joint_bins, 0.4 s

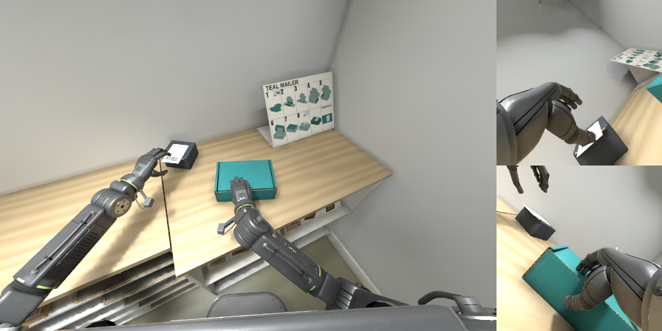R joints 8 11 -51 117 -37 -62 49, 464 25 927, 54 9 -83, 82 15 55, 48, tips 13 9 104, 18 70 105, 4 71 105, -11 70 102, -23 72 92. L joints 0 52 -12 109 48 -4 2, 558 276 998, 72 -29 -63, -58 24 -78, 52, tips 12 -7 105, 18 -72 105, 3 -72 105, -11 -73 102, -23 -73 92. Torso joints 775. Base. Head -3 48. Camera 130 -3 1444, 67 -4 -74, -5 -100 0

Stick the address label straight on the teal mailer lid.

128 128 128 128 128 128 128 141 128 128 128 128 128 128 128 127 128 128 128 128 128 128 128 120 111 143 120 118 137 123 164 128 128 128 128 128 128 128 128 128 128 128 128 128 128 128 128 128 128 128 128 128
